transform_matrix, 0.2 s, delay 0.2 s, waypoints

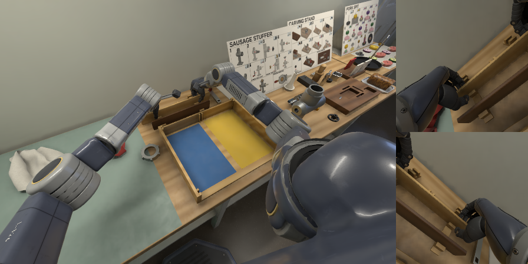R 676 -370 909, 10 1 -99, 99 14 10, 22, tips 15 29 124, 21 65 125, 4 65 125, -13 64 122, -28 68 109. L 676 -146 907, 10 -1 -99, -99 13 -10, 20, tips 15 -30 124, 21 -64 125, 4 -65 125, -12 -65 122, -27 -67 110. Base. Head -30 50. Camera 102 -41 1437, 55 -32 -77, -50 -87 0
right matrix: -0.138 0.985 0.103 0.676 0.990 0.137 0.014 -0.370 0.000 0.104 -0.995 0.909; gripper: 0.022; thumb: 0.015 0.029 0.124; index: 0.021 0.065 0.125; middle: 0.004 0.065 0.125; ring: -0.013 0.064 0.122; little: -0.028 0.068 0.109
left matrix: -0.135 -0.986 0.103 0.676 -0.991 0.134 -0.012 -0.146 -0.002 -0.104 -0.995 0.907; gripper: 0.020; thumb: 0.015 -0.030 0.124; index: 0.021 -0.064 0.125; middle: 0.004 -0.065 0.125; ring: -0.012 -0.065 0.122; little: -0.027 -0.067 0.110
base: 0.000 0.000 0.000
head: -0.523 0.872

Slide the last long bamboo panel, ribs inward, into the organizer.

right gripper: 0.006; thumb: 0.016 0.037 0.122; index: 0.021 0.060 0.125; middle: 0.004 0.062 0.125; ring: -0.013 0.063 0.122; little: -0.027 0.066 0.109
left gripper: 0.011; thumb: 0.016 -0.037 0.122; index: 0.021 -0.061 0.125; middle: 0.004 -0.062 0.124; ring: -0.012 -0.063 0.122; little: -0.027 -0.066 0.110
base: 0.000 0.000 -0.001
